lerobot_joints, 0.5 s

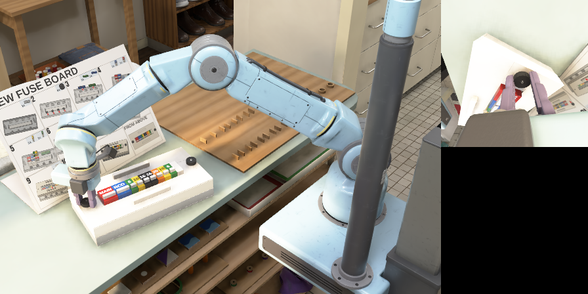R joints -42 51 13 72 -31 68 -80, 478 474 76, 0 0 -100, 89 47 0, 23. Torso joints 531. Base. Camera -423 960 948, 56 -58 -59, -72 -69 -1
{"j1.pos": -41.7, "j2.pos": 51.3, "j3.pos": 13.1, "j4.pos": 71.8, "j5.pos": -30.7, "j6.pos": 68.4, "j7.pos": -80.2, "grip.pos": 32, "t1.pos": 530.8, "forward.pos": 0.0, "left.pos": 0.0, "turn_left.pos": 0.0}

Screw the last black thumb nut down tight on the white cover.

{"j1.pos": -49.5, "j2.pos": 52.0, "j3.pos": -0.4, "j4.pos": 68.9, "j5.pos": -18.7, "j6.pos": 69.4, "j7.pos": -27.7, "grip.pos": 0, "t1.pos": 530.8, "forward.pos": 0.0, "left.pos": 0.1, "turn_left.pos": 0.0}
